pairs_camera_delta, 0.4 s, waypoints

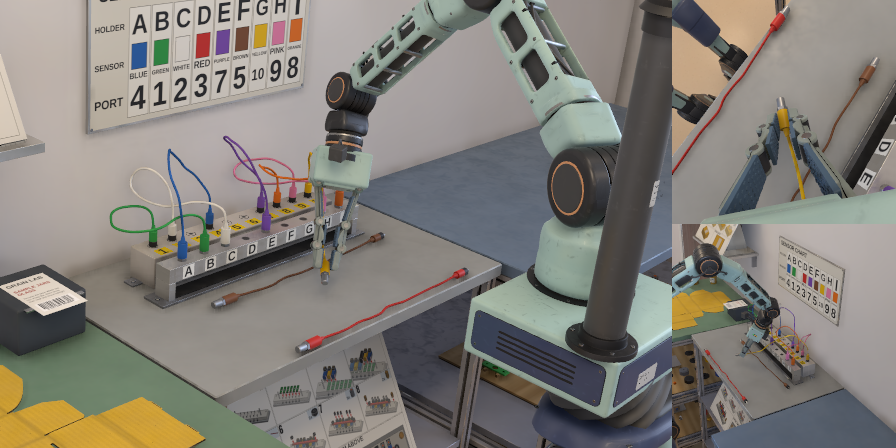R -15 56 1880, -15 99 -8, -97 -16 -17, 14. Base. Camera 855, 9 -92 -39

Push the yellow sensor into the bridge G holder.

position x=+7 y=-65 z=+12 rotation rx=+24.8 ry=-12.2 rz=+4.8 grip=-14 | base forward=+0 left=+0 turn_left=+0.0
